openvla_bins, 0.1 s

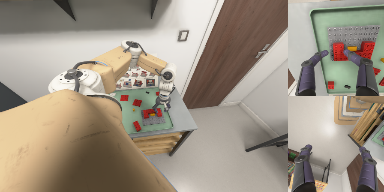R 332 212 62, 0 70 72, -53 -61 59, 126, tips 0 -74 146, 0 74 147. L 118 105 670, 1 70 72, -99 10 -9, 41, tips 0 29 146, 0 -29 146. Base. Head 58 46. Camera 612, 0 -70 -72

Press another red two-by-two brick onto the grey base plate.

128 128 128 128 128 128 255 128 128 128 128 128 128 132 127 130 128 128 128 80 128 128 128 128 128 128 128 128 128 128 128
